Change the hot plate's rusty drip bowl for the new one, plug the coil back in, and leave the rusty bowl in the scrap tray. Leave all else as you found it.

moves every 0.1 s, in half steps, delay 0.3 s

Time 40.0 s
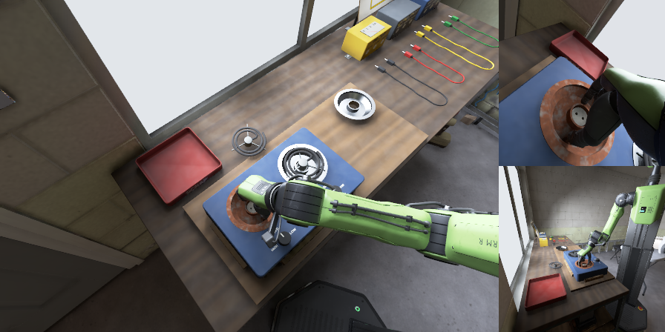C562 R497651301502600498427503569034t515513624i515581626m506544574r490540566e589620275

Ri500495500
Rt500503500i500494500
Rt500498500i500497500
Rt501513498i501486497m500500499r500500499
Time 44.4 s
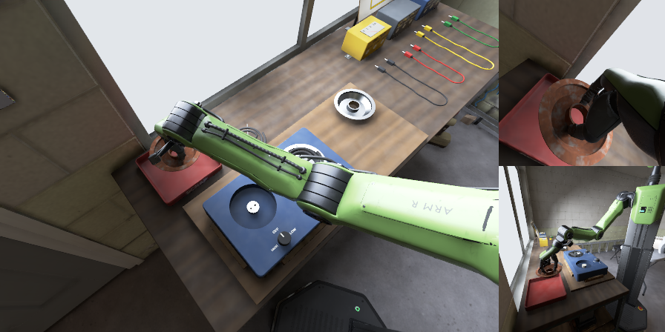C562 R444641339502600497432504573020t518522624i517571626m506545563r490544556e529598290

R501552504501496502500
R501546502
R502540499500496500500
R501534498t501534487
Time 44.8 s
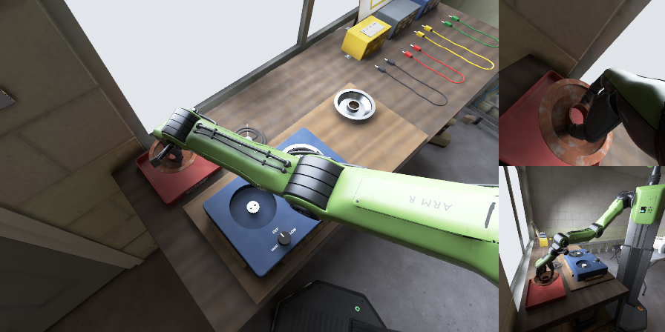C562 R442652341502600498430503571020t518522624i517571626m506545563r490544556e525595290

R499528498
R500520500501498502500
R500514500
R500512500
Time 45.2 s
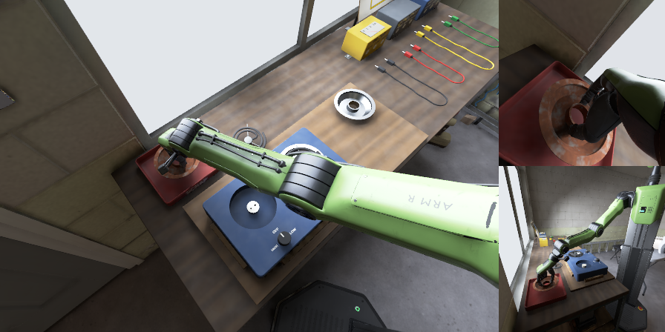C562 R442659341502600498428503570020t517522624i517571626m506545563r490544556e523594289

R500506500
R499504502
hold
hold
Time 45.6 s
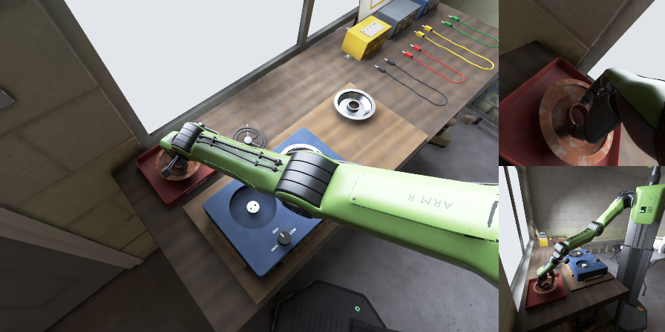C562 R442662341501600498428503569020t517522624i517571626m506545563r490544556e521592289

hold
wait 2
R500502500
R500504500e502508499
R499504498e502512499
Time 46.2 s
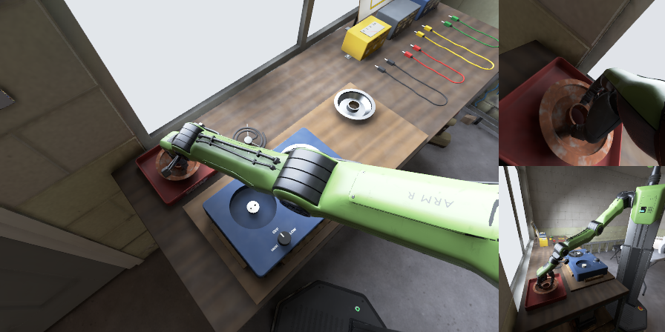C562 R442662342501600498428503569020t517522624i517571626m506545563r490544556e520591290

R501506498e502512499
R500506500e500508500
R500510500e500510500
R500508500e498510501
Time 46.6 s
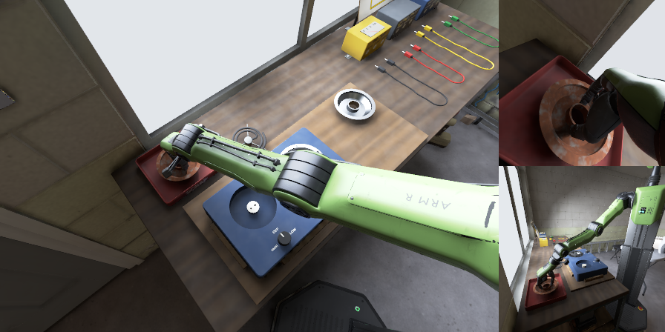C562 R442663342501600498428503569020t516522624i517571626m506545563r490544556e521592290

R500508500e500508500
R500508500e500508500
R499508498e500508500
R500500500e500498500
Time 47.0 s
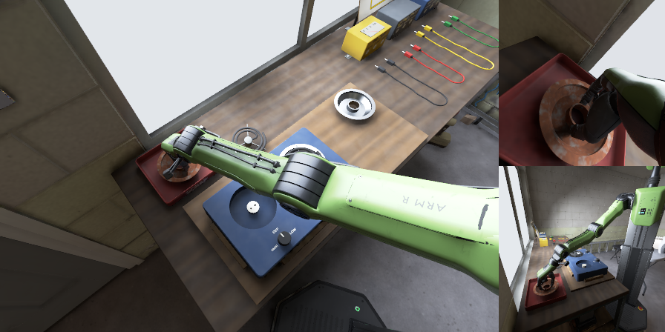C562 R442665342501600498428503569020t516522624i517571626m506545563r490544556e521594290

Re500494500
R500500500
hold
hold
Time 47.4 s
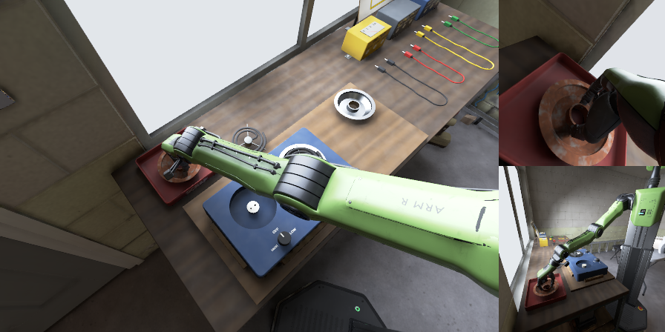C562 R442665342501600498428502569020t516522624i517571625m506545563r490544556e521595290

Rt502523494i501476493
Rt501506499i500494499
Rt500499500i501501500
Rt500498500i502502500
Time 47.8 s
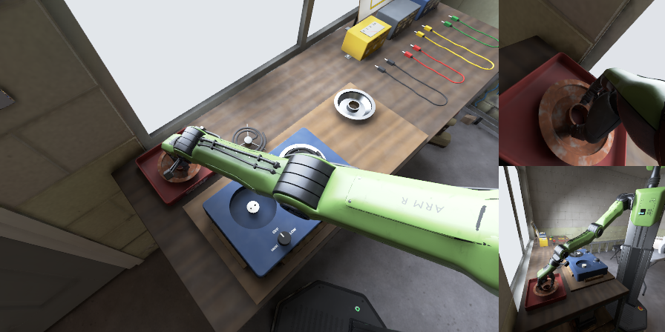C562 R442665342501600498428502569021t516522624i517571626m506545563r490544556e521595290

Rt500497500i501503500
Rt500494500i500505500m500500501r500499501
Rt499492500i498510500m500499505r500498504
Rt499494500i498510500m500499506r500497506
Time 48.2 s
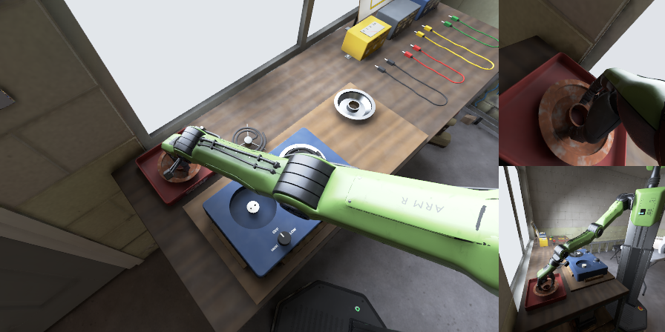C562 R442665342501600498428502569025t516519624i518574626m506545563r490544556e521595290

Rt499498500i498507499m500500506r500498506
Ri499501499m500500506r500499505
Ri499496500m500500505r500500504
hold
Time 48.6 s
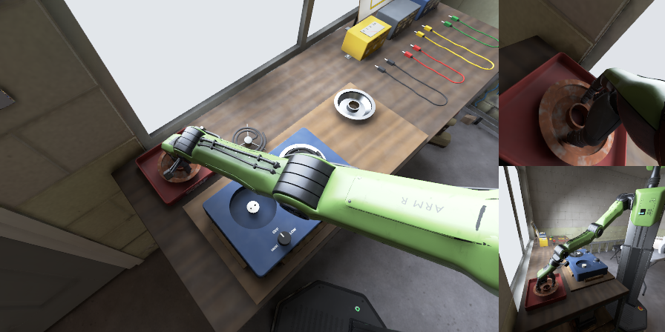C562 R442665342501600498428503569037t516512624i516585625m506544569r490540562e521595290

hold
R500496500t500499500i501500500m500500501
R500490500
R502484499i500501500
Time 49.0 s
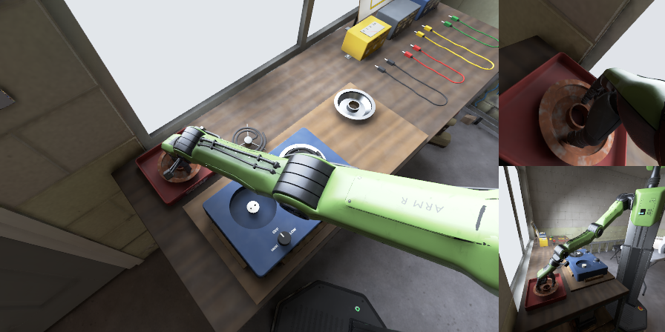C562 R442665342501600498428503569035t515512624i515581625m506544574r490540566e521595290

R502480499500502500500
R500472500
R500464500500502500500
R499454498500504500500
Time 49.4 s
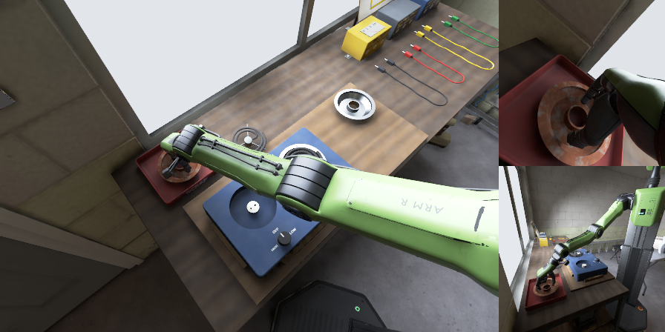C562 R442662342501600498428502569036t515511624i515582625m506544574r490540566e523597289

R504450499500506500500
R510442505500508500500
R521440514500512500500
R538452528499518498500
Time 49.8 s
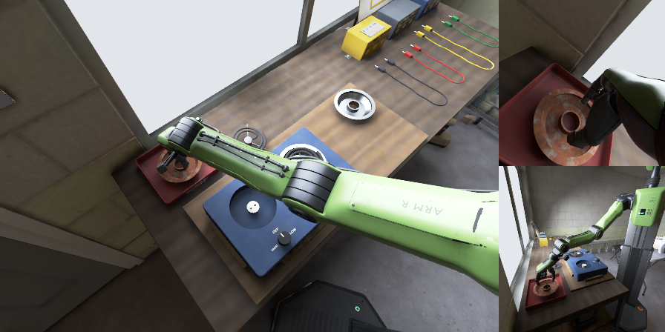C562 R442654342501600498430502571036t515511624i515582625m506544574r490540566e526600290

R554468540499524498500
R567482548500528500500
R572490549500530500500
R572496549500530500500
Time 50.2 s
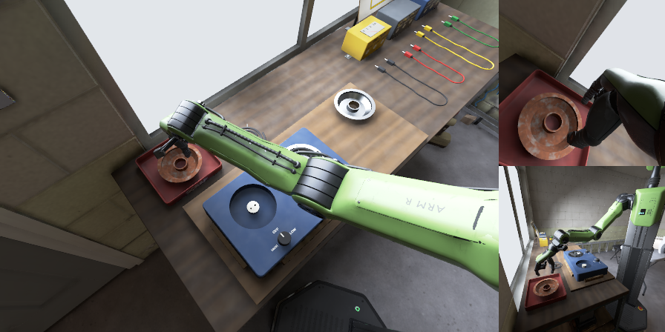C562 R450644347501600498439503579036t515511624i515582625m506544574r490540566e532602293

R570496550500532500500
R567496548500532500500
R564496545499530498500
R560498538499528498500
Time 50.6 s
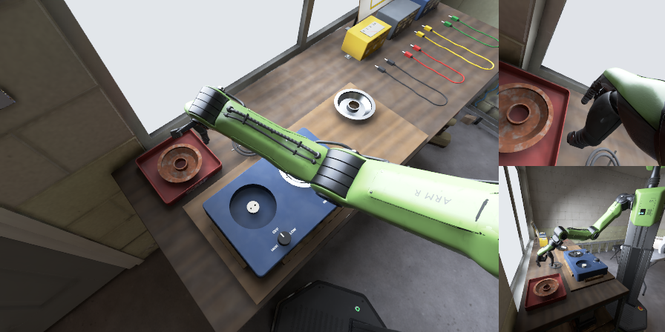C562 R464642358500600498458502591036t515511624i515582625m506544574r490540566e541603299

R556498533500528500500
R550498526500524500500
R542498523500518500500
R530500516500514500500
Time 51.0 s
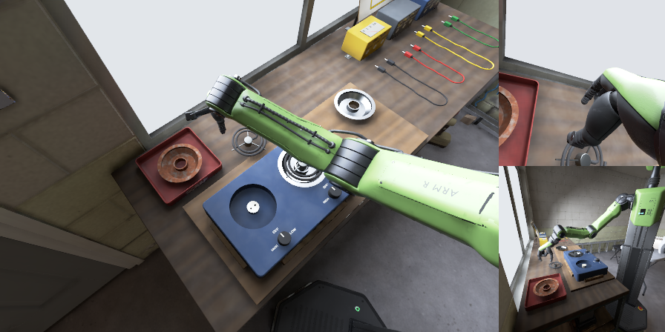C562 R477642366499600497479503598036t515511624i515582625m506544574r490540566e548603304

R521498513500510500500
R511500507
hold
hold
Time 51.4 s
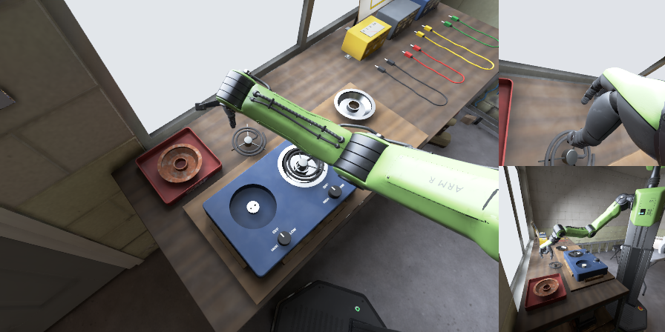C562 R483642370499600497489502599036t515511624i515582625m506544574r490540566e551602305

hold
B500500497
B500500487
B500500471
R502500501500500500500 B500500456
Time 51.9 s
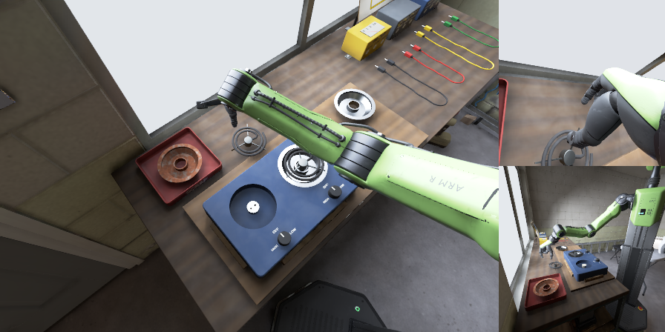C562 R484642371499600498490502599036t515511624i515582625m506544574r490540566e551602306

R505500503 B500500444
B500500435
B500500428
B500500424
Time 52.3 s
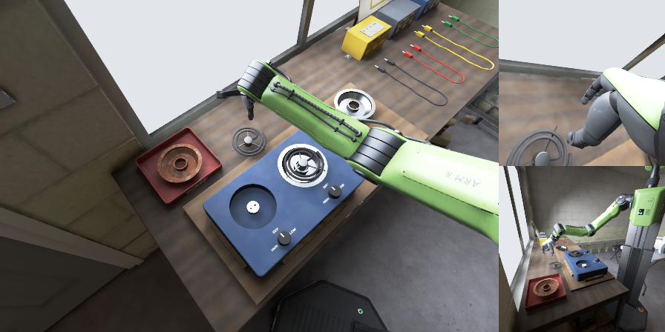C562 R504642381499600498502502600036t515511624i515582625m506544574r490540566e563602309

B500500424
R502500499 B500500427
B500500433
B500500442
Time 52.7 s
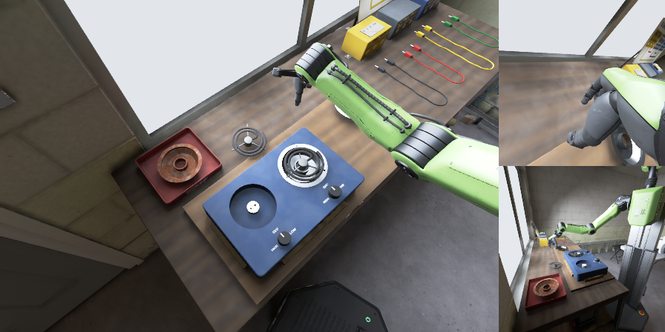C562 R539642392499600498520502598036t515511624i515582625m506544574r490540566e581602310

R499498498 B500500454
R498498499 B500500469
B500500484
R496498499
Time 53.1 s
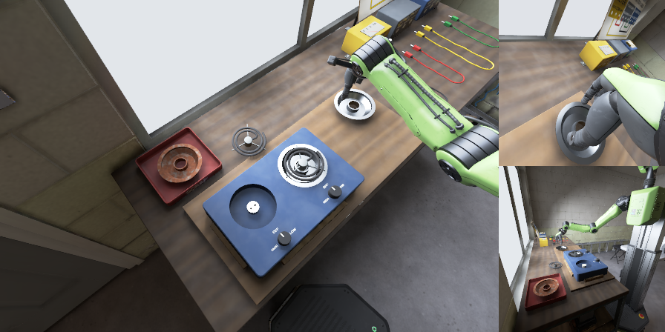C562 R578642396499600498539502592036t515511624i515582625m506544574r490540566e605602307

hold
hold
hold
hold
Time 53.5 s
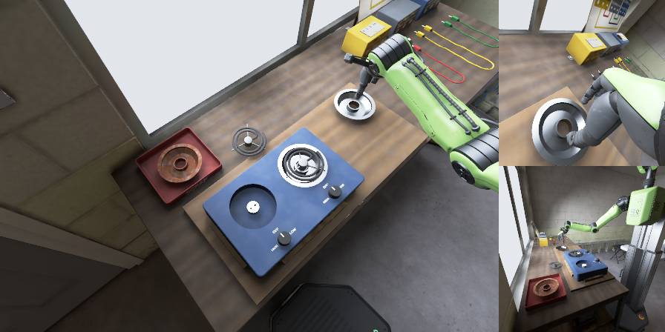C562 R583641396498600498542502591036t515511624i515582625m506544574r490540566e608602306

R500504500
R501510502500498500500
R502518501
R504524501500498500500
R506528498500498500500
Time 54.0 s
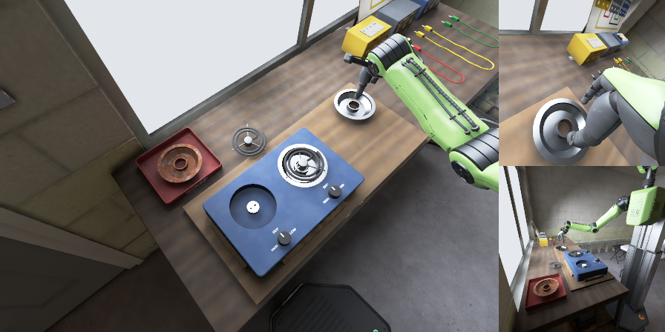C562 R583642396498600498542502591036t515511624i515582625m506544574r490540566e608602306

R508532498500496500500
R506532498500496500500
R504530501500496500500
R502530499500494500500
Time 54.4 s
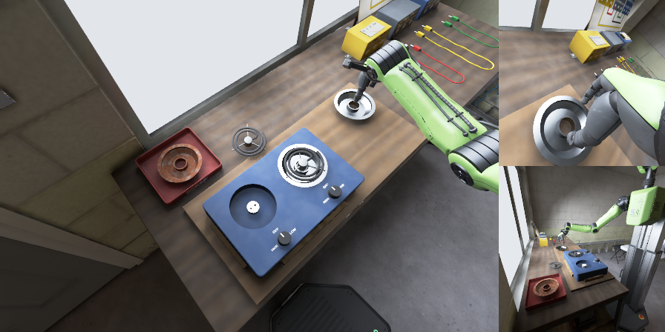C562 R584647396499600498540502592036t515511624i515582625m506544574r490540566e608603305

R500530500500494500500
R499526498500496500500
R500522500500496500500
R500518500500496500500
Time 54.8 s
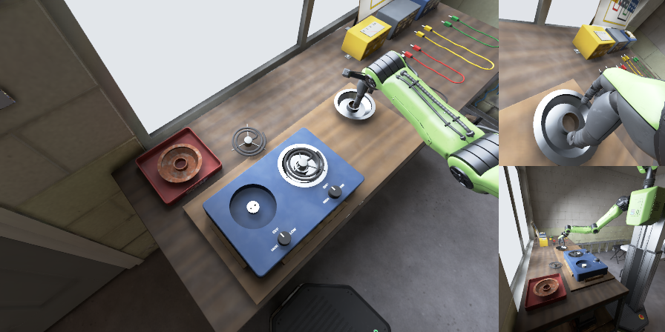C562 R585654396499600498537502593036t515511624i515582625m506544574r490540566e607604304

R498516501500496500500
R499514502
R501512502500498500500
R500510500
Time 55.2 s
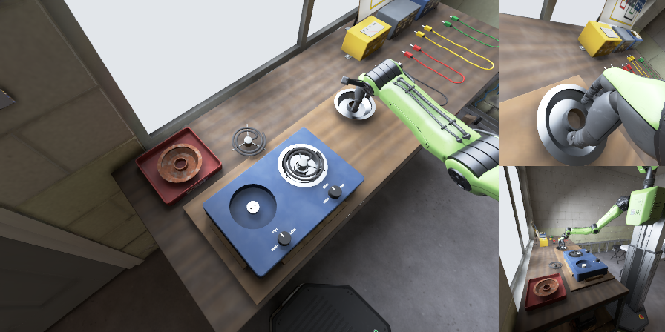C562 R585658396499600497534503594036t515511624i515582625m506544574r490540566e607604304

R499508498502498499500
R502506499
R500504500500498500500
hold
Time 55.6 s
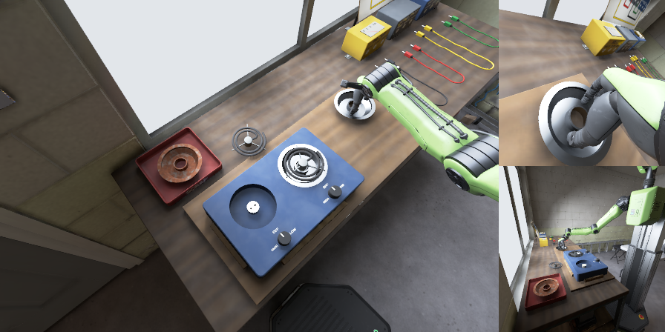C562 R584661396499600497533503594036t515511624i515582625m506544574r490540566e606604304

hold
R500500500
hold
Rt500501500
